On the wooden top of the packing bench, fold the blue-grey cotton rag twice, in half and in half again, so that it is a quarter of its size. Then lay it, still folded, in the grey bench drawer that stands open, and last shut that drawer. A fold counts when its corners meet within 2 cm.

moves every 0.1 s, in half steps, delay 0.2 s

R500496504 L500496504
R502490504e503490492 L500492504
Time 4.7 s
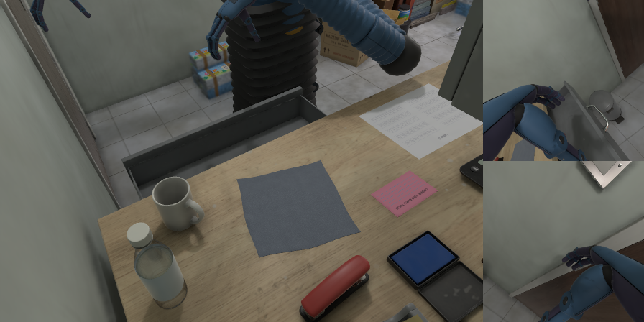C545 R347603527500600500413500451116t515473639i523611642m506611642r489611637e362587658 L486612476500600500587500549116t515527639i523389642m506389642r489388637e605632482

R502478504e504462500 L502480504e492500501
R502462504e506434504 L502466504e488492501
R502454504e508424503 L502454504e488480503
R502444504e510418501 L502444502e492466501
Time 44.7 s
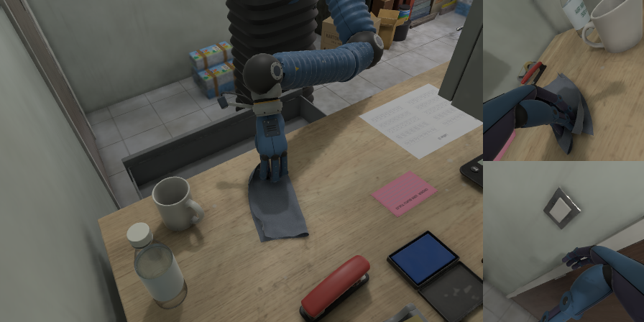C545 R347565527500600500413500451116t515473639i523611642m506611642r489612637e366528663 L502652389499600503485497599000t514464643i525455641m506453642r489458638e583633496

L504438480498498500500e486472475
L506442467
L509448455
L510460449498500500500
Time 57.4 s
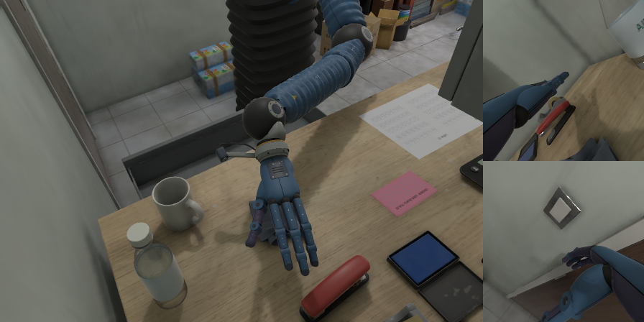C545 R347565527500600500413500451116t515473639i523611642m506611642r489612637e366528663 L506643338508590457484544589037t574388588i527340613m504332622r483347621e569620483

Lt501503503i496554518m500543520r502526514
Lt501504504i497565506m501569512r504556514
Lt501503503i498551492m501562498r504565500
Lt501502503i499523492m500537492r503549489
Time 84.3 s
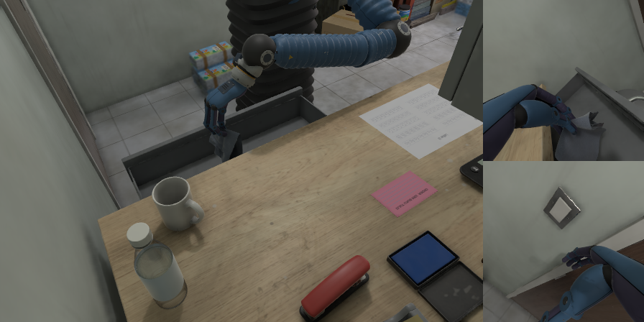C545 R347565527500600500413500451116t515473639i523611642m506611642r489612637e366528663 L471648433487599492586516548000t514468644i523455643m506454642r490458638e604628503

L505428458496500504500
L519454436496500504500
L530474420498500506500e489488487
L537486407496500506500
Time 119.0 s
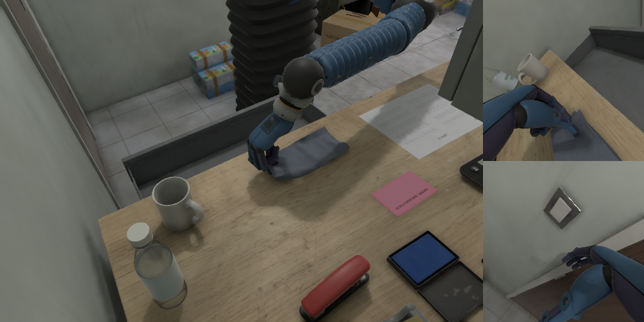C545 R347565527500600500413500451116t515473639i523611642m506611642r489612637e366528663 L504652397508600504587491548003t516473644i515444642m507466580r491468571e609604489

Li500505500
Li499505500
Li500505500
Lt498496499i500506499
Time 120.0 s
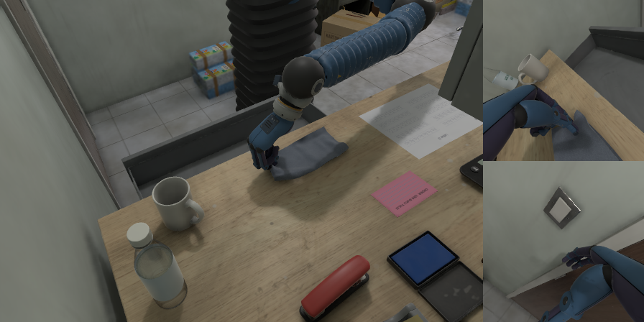C545 R347565527500600500413500451116t515473639i523611642m506611642r489611637e366528663 L504652397508600504587491548000t516471644i515454644m507465580r491468571e609604489

Lm500500496r500499496
L504498506498500502500m500500496r500499496
L507498508498500504500m500500496
L507496508498500504500r500499497
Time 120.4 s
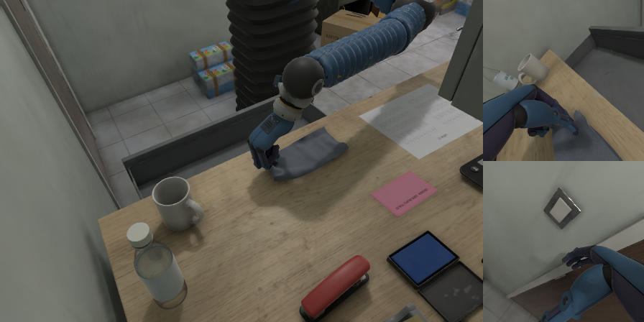C545 R347565527500600500413500451116t515473639i523611642m506611642r489612637e366528663 L504652397508600504587491548000t516470644i516454643m506464577r491468566e609604489

L506496506496500504500m501500496r500499497
L504496506496500504500r500499497
L504496504498500504500r500499497
L502496504498500504500m500500496
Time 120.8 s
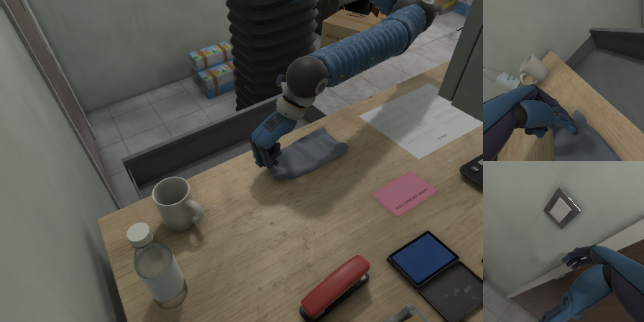C545 R347565527500600500413500451116t515473639i523611642m506611642r489612637e366528663 L505652398505600502587495548000t516470644i516454643m506464576r491466561e611606492

L502496504r500498498
hold
Lm501500496
hold
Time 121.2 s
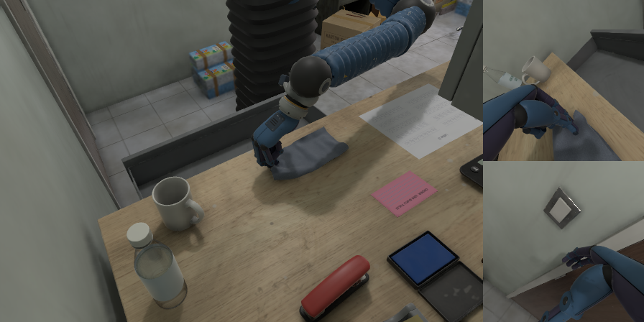C545 R347565527500600500413500451116t515473639i523611642m506611642r489612637e366528663 L505652398502600501587497548000t516470644i516454643m506464575r491465558e612608493

hold
L506476506m500500496
L513456509
L519446513
L523446518m501500496
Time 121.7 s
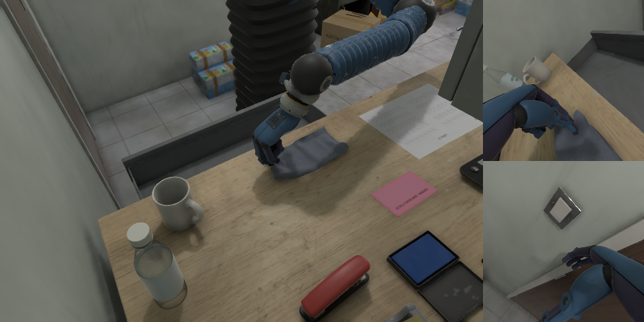C545 R347566526500600500413500451116t515473639i523611642m506611642r489612637e366528663 L506649398502600501587497548000t516470644i516454643m506464573r491464558e612607493

L534448526498500502500
L546452531
L553458532500500502500m500500496
L555464534500500502500e530514532
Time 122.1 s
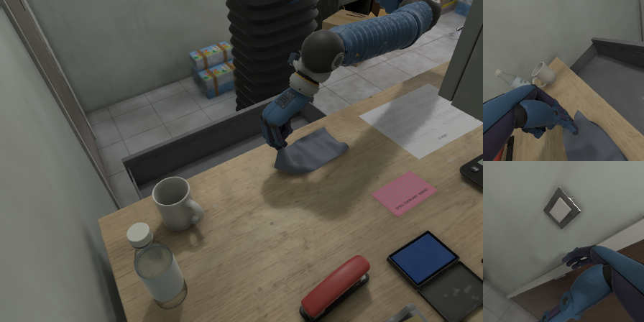C545 R347565527500600500413500451116t515473639i523611642m506611642r489612637e366528663 L512639402501600500587499549000t516470644i516454643m507464572r491464558e616607496

L555476536
L555488536498500502500m500500496
L555502534498500504500
L555514534498500504500
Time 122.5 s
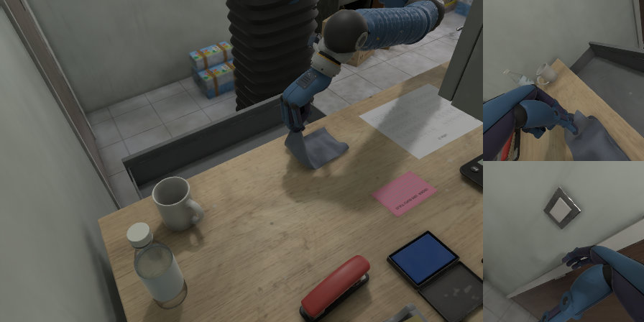C545 R347565527500600500413500451116t515473639i523611642m506611642r489612637e366528663 L523633409500600499587501549000t516470644i516454643m506464571r491464558e624612504

L551522532498500504500m501499496
L546526529498500504500
L536530523498500504500
L527532518496500504500
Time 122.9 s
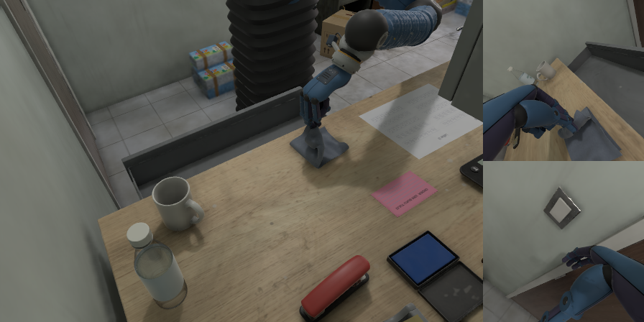C545 R347565527500600500413500451116t515473639i523611642m506611642r489612637e366528663 L534638415496600498587505549000t516470644i517454643m507463569r491464558e629620516

L521530514496500506500
L519526513
L513514509
hold
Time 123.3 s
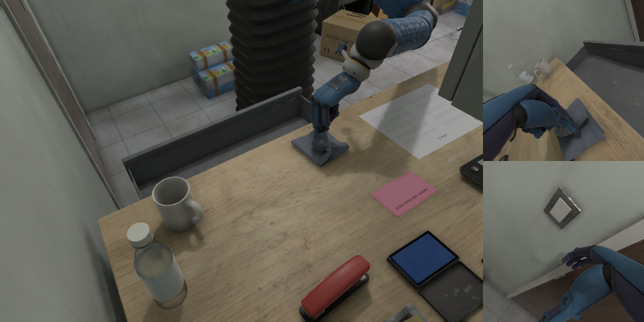C545 R347565527500600500413500451116t515473639i523611642m506611642r489612637e366528663 L539645418492600496587509549000t516470644i517454643m507463568r491464558e631627525

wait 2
L502498506t499488500i501511494m500500498r500501501
L505500508498500502500t499497500i500500497m500502503r500503505
L507500508t499508500i499487498m500500506r500501508
L506498506t499512500i499483499m500501506r500503510
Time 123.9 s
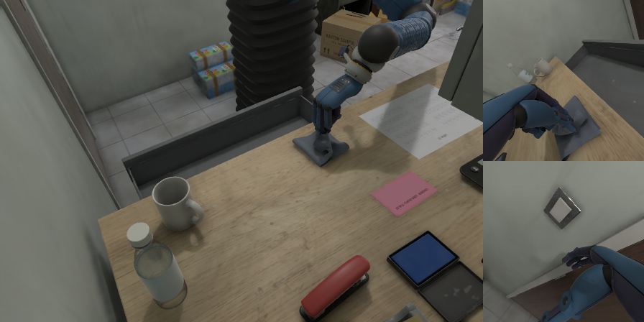C545 R347565527500600500413500451116t515473639i523611642m506611642r489612637e366528663 L541646419492600496587509549000t516470644i516454643m507463568r491464558e632629528

L506494506t498512500i499484501r500502508
L504490506502500498500t498506500i499493501m500500503
L500482504504500494500m500500503
L496474500505500492500
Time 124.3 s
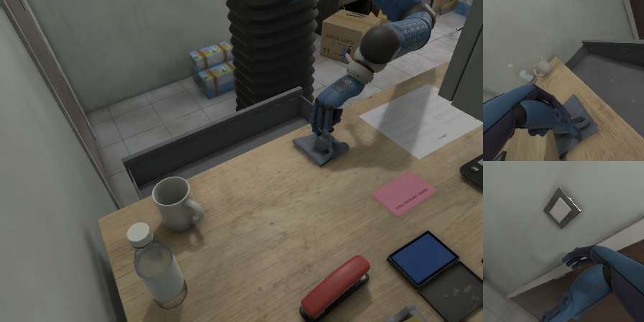C545 R347565527500600500413500451116t515473639i523611642m506611642r489612637e366528663 L542647420491599495587510548013t517479645i515437642m506465574r491468569e632630530

L488468495505500490500m501500503
L479466492505500490500
L471472484503500492500m500500503e488462451
L469480482m500500503e485470457
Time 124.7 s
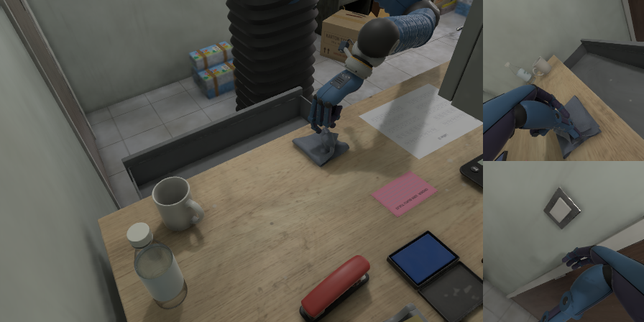C545 R347565527500600500413500451116t515473639i523611642m506611642r489612637e366528663 L541643420497600498587504549015t516481645i515436642m506466575r491468570e633625525

L479488488
Lm500500503
hold
hold
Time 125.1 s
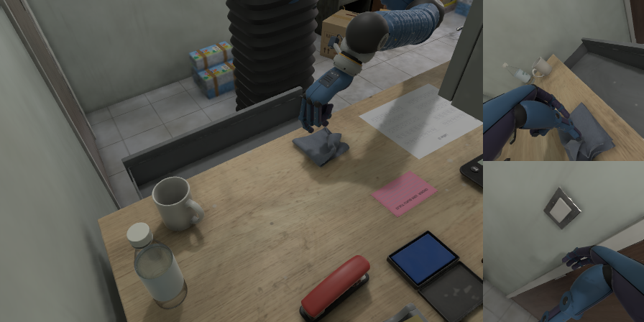C545 R347566526500600500413500451116t515473639i523611642m506611642r489612637e366528663 L536639416501600500587499549015t517481645i515436642m506466576r491468570e631619517

Lm501500503
hold
L498508502496500506500
L498526502493500513500
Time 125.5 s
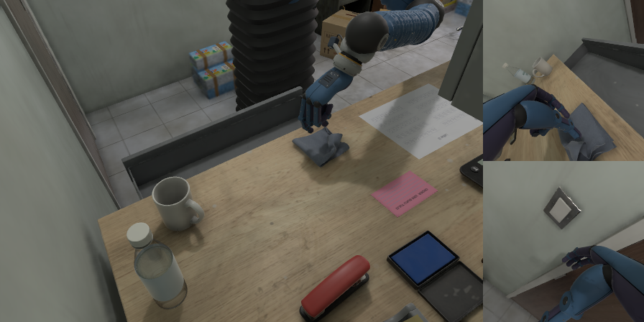C545 R347565527500600500413500451116t515473639i523611642m506611642r489612637e366528663 L535639416500600500587500549015t516481645i515436643m506466577r491468570e631619517

L500538504491500517500m500500503
L502540502489500517500
L508528499493500513500
L514510497496500506500
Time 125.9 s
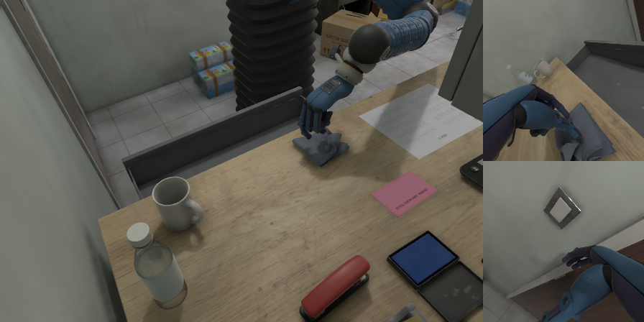C545 R347565527500600500413500451116t515473639i523611642m506611642r489611637e366528663 L535646416491600495587510548015t517481645i515436643m506466578r491468570e630625522

L520496495t498500499
L524494494t498500500
L524492494
L524490494
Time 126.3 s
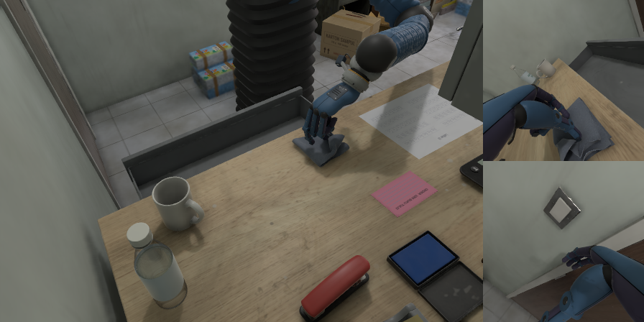C545 R347565527500600500413500451116t515473639i523611642m506611642r489612637e366528663 L537648414487599493586515548015t517480645i515436643m506466578r491468570e629630526

L523490492
L523490492
L521492490
L521494490
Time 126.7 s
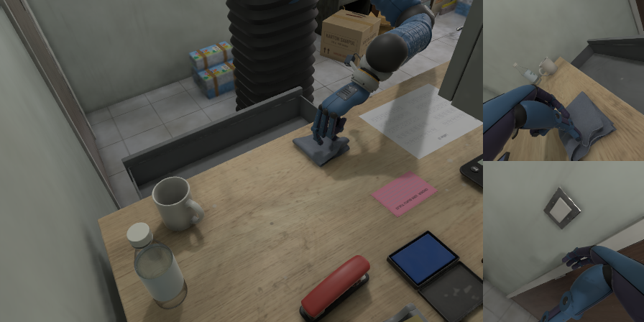C545 R347565527500600500413500451116t515473639i523611642m506611642r489612637e366528663 L542647412487599493586515548015t517481645i515436643m506466578r491468570e630629527

L521496488
L519496489
L517498489
L515502489
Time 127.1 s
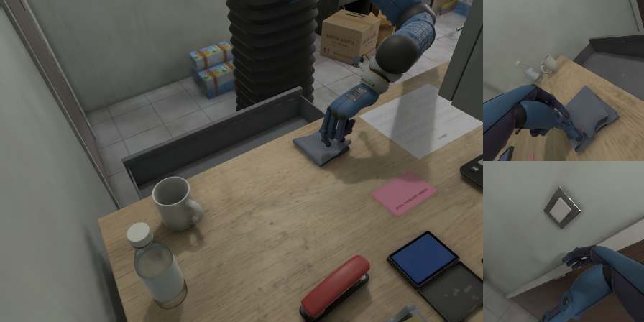C545 R347565527500600500413500451116t515473639i523611642m506611642r489612637e366528663 L547647409487599493586515548015t517481645i515436643m506466578r491468570e631628526

L510502493
hold
hold
L500496502
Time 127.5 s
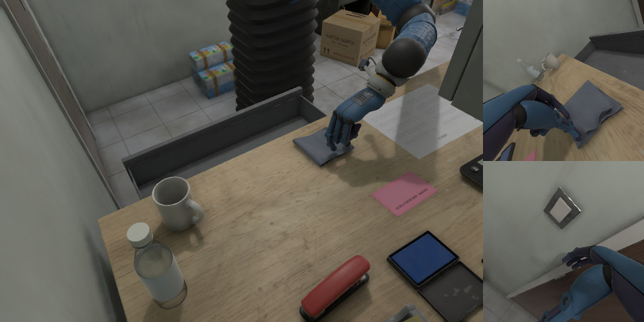C545 R347565527500600500413500451116t515473639i523611642m506611642r489612637e366528663 L549648407487599493586515548015t517481645i515436643m506466578r491468570e630628526

hold
L496484504
L489472513
L474474528
L463488541
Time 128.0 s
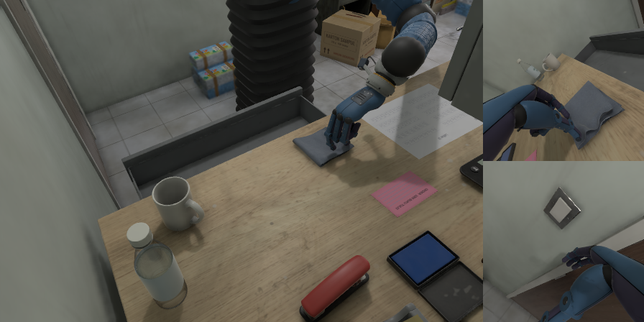C545 R347565527500600500413500451116t515473639i523611642m506611642r489611637e366528663 L548647407487599493586515548015t517481645i515436643m506466578r491468570e630628525

L463498543
L471504536e503506508
L482510527
L492514521
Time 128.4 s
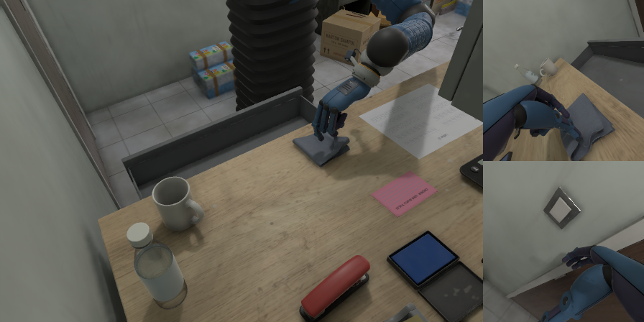C545 R347565527500600500413500451116t515473639i523611642m506611642r489611637e366528663 L541645415487599492586515548015t517481645i515436643m506466578r491468570e631629527

L499510518
L501504520
L502498524
L502498524
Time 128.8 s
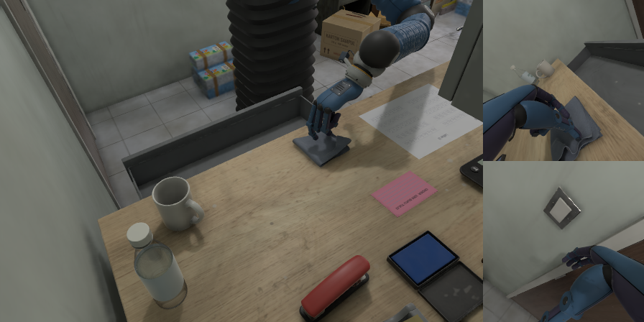C545 R347565527500600500413500451116t515473639i523611642m506611642r489611637e366528663 L540648419487599493586515548015t517481645i515436643m506466578r491468570e632630530

L500498522
L499498520
L499500516
L501502510
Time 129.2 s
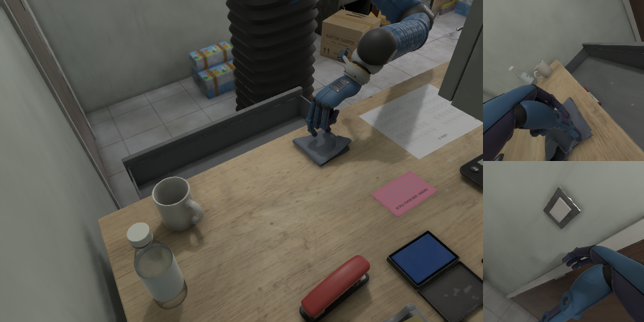C545 R347565527500600500413500451116t515473639i523611642m506611642r489612637e366528663 L540649423487599493586515548015t517481645i515436643m506466578r491468570e633632533

L500502506
hold
hold
hold
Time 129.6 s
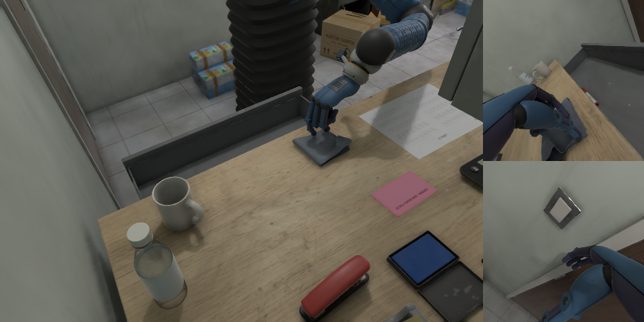C545 R347565527500600500413500451116t515473639i523611642m506611642r489612637e366528663 L539650424487599493586515548015t517481645i515436643m506466578r491468570e633633535

hold
Lt497500500
hold
L502494502
L502484502t497501500
L502470500
L503464492t498500500
L505466484t499500500
L510472469
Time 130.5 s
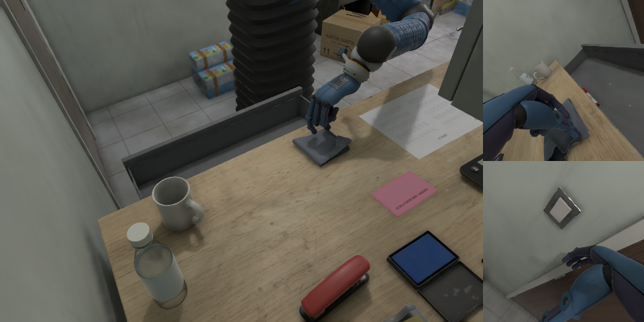C545 R347565527500600500413500451116t515473639i523611642m506611642r489612637e366528663 L540647424487599493586515548015t516481645i515436643m506466578r491468570e634632534

L515476459
L515480459
L512484467
L507490481
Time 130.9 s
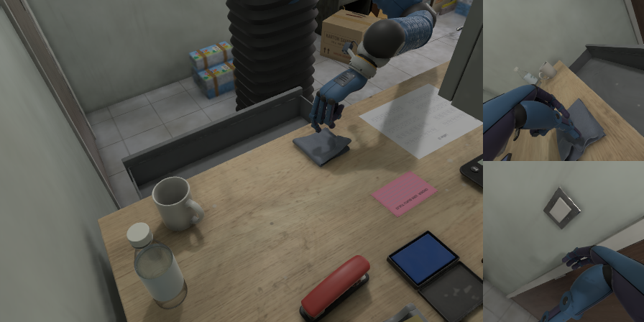C545 R347565527500600500413500451116t515473639i523611642m506611642r489611637e366528663 L542642418487599493586515548015t516481645i515436643m506466578r491468570e633629529

hold
hold
hold
L497510514t499500499m500499503
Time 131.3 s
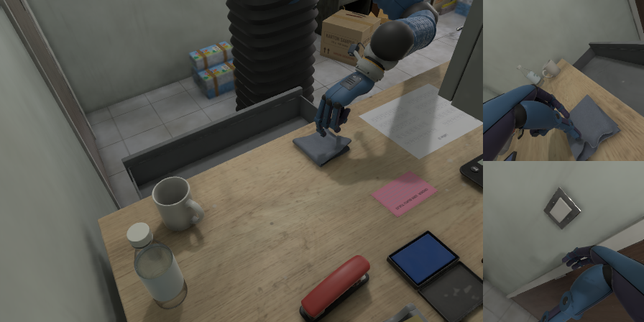C545 R347565527500600500413500451116t515473639i523611642m506611642r489612637e366528663 L543641413487599493586515548015t516481645i515436643m506466578r491468570e632627525

L492524525
L490530527
L492526523
L493520519
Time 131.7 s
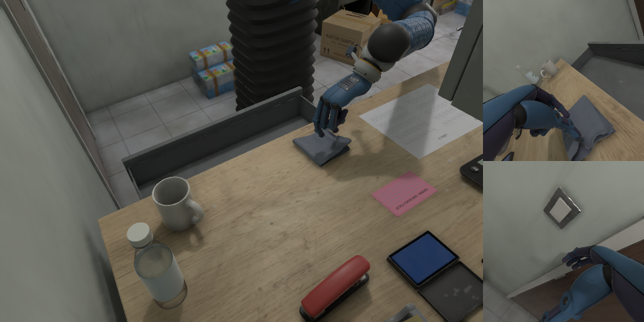C545 R347565527500600500413500451116t515473639i523611642m506611642r489612637e366528663 L542644415487599493586515548015t516480644i515436643m506466579r491468570e632628527

L497514512
L497506512
L493500515
L491496517t498502500m501500501
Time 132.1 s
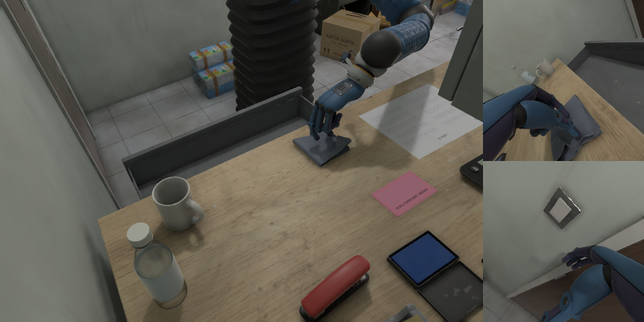C545 R347565527500600500413500451116t515473639i523611642m506611642r489612637e366528663 L541649418487599493586515548014t517479644i515436643m506465580r491468570e632631531

L493496515
L495496510
Lm500500501
hold
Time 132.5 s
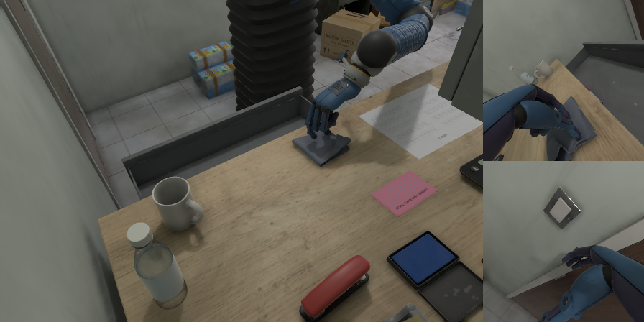C545 R347565527500600500413500451116t515473639i523611642m506611642r489612637e366528663 L539649421487599492586515548015t517480645i515436643m506466580r491468570e632632532

hold
L504480498
L507466491502500498500
L512468475505500490500
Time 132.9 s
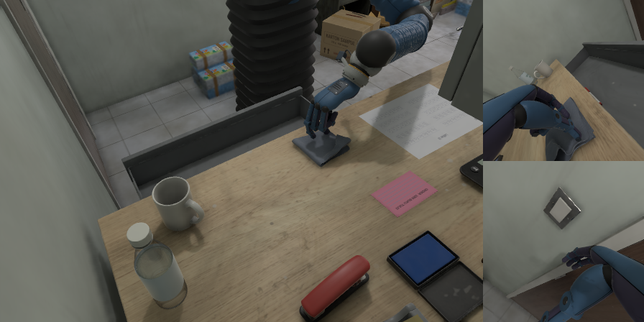C545 R347565527500600500413500451116t515473639i523611642m506611642r489612637e366528663 L539649421487599493586515548015t516481645i515436643m506466580r491468570e632632532

L519482464511500481500
L518494467509500483500
L514504477505500492500
L513510487
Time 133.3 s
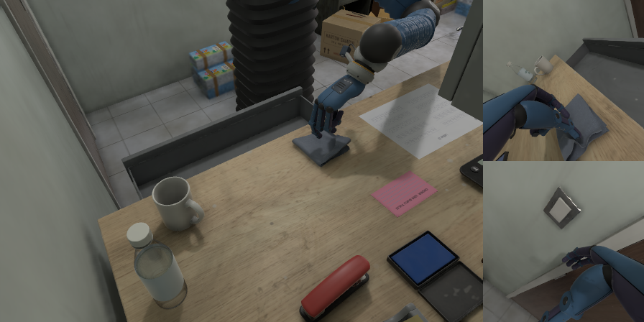C545 R347565527500600500413500451116t515473639i523611642m506611642r489611637e366528663 L542645415496600498587505549015t516481645i515436643m506466580r491468570e632625524

L512512493
L510512495498500498500
L508512495e500496496
L506508498
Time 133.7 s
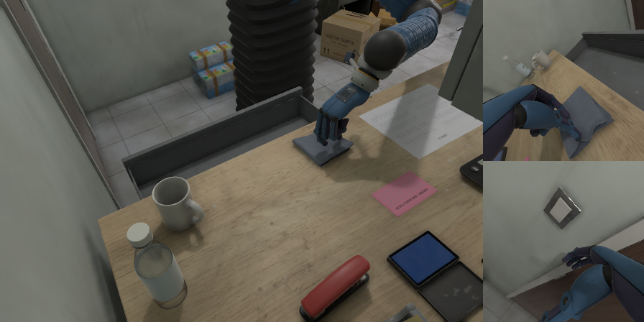C545 R347565527500600500413500451116t515473639i523611642m506611642r489612637e366528663 L545648412498600499587502549015t516481645i515436643m506466580r491468570e632623521

L504502498
L500482500
L492466501500500500500
L476464498502500496500
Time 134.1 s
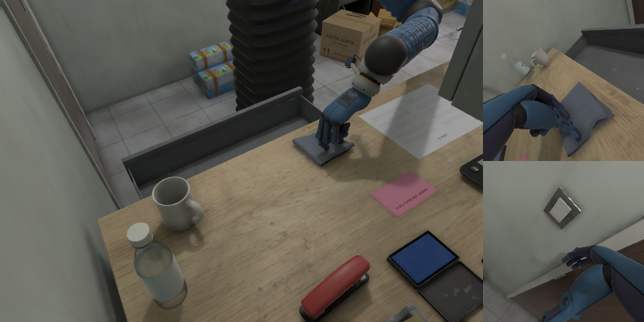C545 R347565527500600500413500451116t515473639i523611642m506611642r489612637e366528663 L546650411499600499587502549015t516481645i515436643m506466580r491468570e632622521

L457474491505500490500
L439482487509500485500
L429488483509500483500
L437490487507500485500
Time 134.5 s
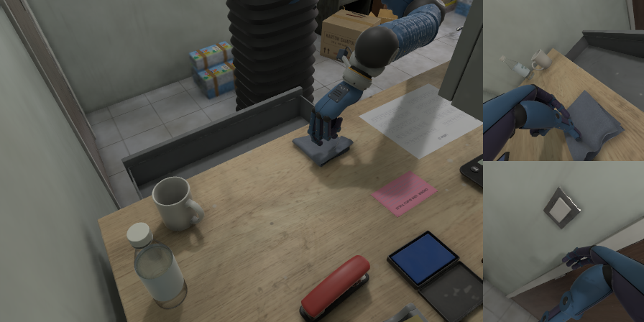C545 R347565527500600500413500451116t515473639i523611642m506611642r489612637e366528663 L539644409504600502587496549015t516481645i515436643m506466580r491468570e630618515

L455490491505500490500
L478490498
L494494500
hold
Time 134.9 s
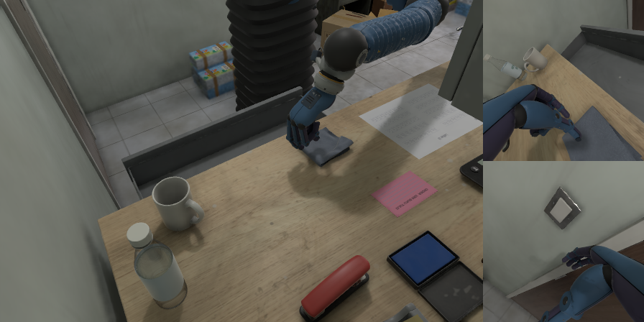C545 R347566526500600500413500451116t515473639i523611642m506611642r489612637e366528663 L528643406514599507586485548015t516481645i515436643m506466580r491468570e624607502

L500496504500500500500
L500498504
L498512502498500502500e498502500
L498526500498500504500t499500499e498508504
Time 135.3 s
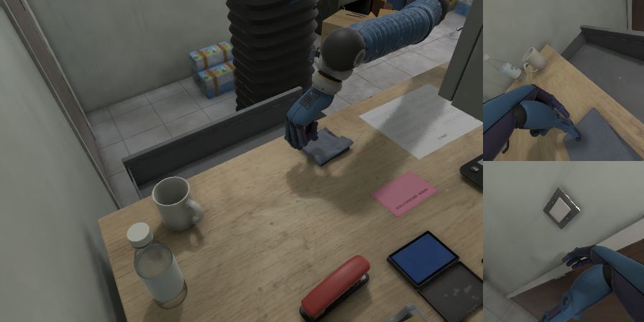C545 R347565527500600500413500451116t515473639i523611642m506611642r489612637e366528663 L527643407514599507586485548015t516481645i515436643m506466580r491468570e623607501

L500528500498500504500
L502522502m500500502
L500516504
L500512504
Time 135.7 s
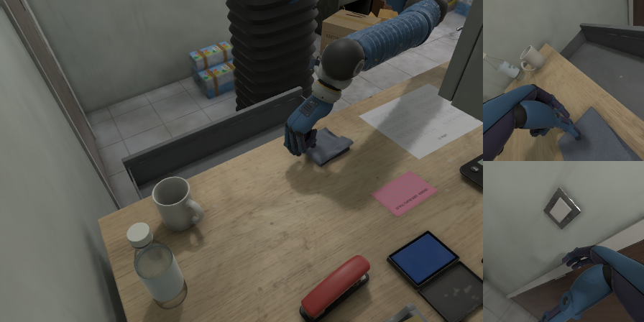C545 R347565527500600500413500451116t515473639i523611642m506611642r489612637e366528663 L527649406511599506587487548013t517479644i515436643m506466580r491468570e623608502

L500506502m500500501
hold
Lt498502500
hold
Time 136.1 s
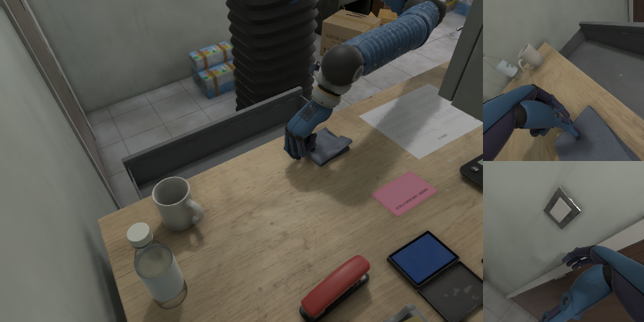C545 R347565527500600500413500451116t515473639i523611642m506611642r489611637e366528663 L527652406511599506587487548013t517479644i515436642m506466580r491468570e623609503

Lt498498500i500502500
L504496506498500502500t498495500i500505500
L509496507
L509494507498500504500t499495500i500506500
L508494505496500504500t499496500i500505500
L508494505496500504500t499496500i500506500
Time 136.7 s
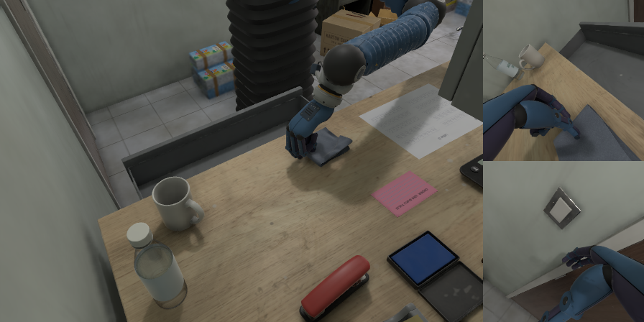C545 R347565527500600500413500451116t515473639i523611642m506611642r489611637e366528663 L528652406510599506587488548009t516477645i515440642m506466580r491468570e624611504

L507494508496500504500i500506500
L507494508498500504500t499497499i500506499
L504494506498500504500t499497499i500506499
Lt499496499i500506499
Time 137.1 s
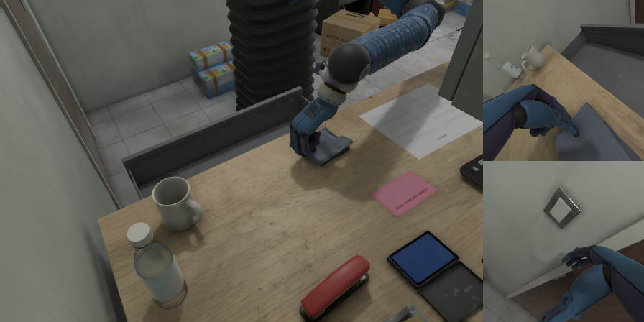C545 R347565527500600500413500451116t515473639i523611642m506611642r489612637e366528663 L529651407507600503587493548003t516473645i515446643m506465580r491468570e625613507

Lt499495499
Lt499495499i500504500
Lt499495499i500504500
Lt498495499i500505500
